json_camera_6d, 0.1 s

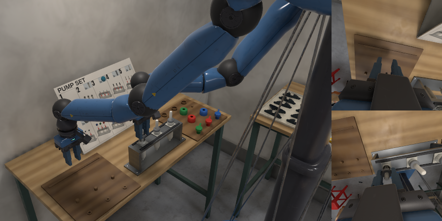R -90 87 1228, -2 83 55, 65 -41 64, 27. L -349 182 1197, -2 83 55, 66 -41 64, 30. Base. Camera 1710, 2 -83 -55
{"right": {"position": [-0.090, 0.087, 1.228], "rotation": [-0.757, -0.376, 0.534, 0.653, -0.407, 0.639], "gripper": 0.027}, "left": {"position": [-0.349, 0.182, 1.197], "rotation": [-0.755, -0.379, 0.535, 0.655, -0.406, 0.637], "gripper": 0.030}, "base": [0.000, 0.000, 0.000]}

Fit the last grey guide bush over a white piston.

{"right": {"position": [-0.091, 0.092, 1.231], "rotation": [-0.757, -0.377, 0.534, 0.653, -0.405, 0.639], "gripper": 0.021}, "left": {"position": [-0.349, 0.182, 1.197], "rotation": [-0.755, -0.381, 0.534, 0.655, -0.405, 0.637], "gripper": 0.030}, "base": [0.000, 0.000, 0.000]}
